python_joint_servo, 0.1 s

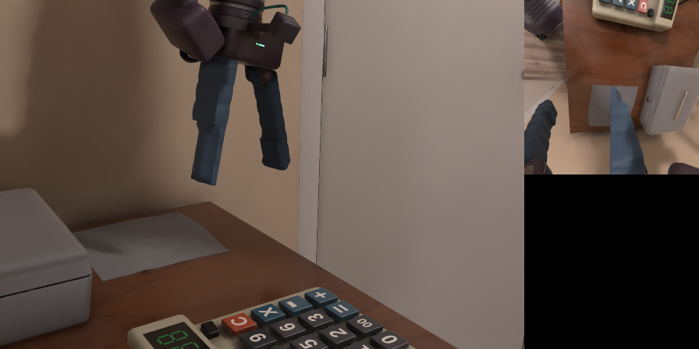R joints -3 21 6 15 9 16 15, 698 17 116, 14 19 -97, 47 85 23, 116. Torso joints 309. Camera 492 660 313, 20 -94 -28, -98 -21 0
arm.servo_j([-0.056, 0.374, 0.112, 0.263, 0.153, 0.284, 0.262])
arm.gripper.move(0.116)
torso.move(0.309)

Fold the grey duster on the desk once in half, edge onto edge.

arm.servo_j([-0.056, 0.408, 0.159, 0.233, 0.204, 0.280, 0.254])
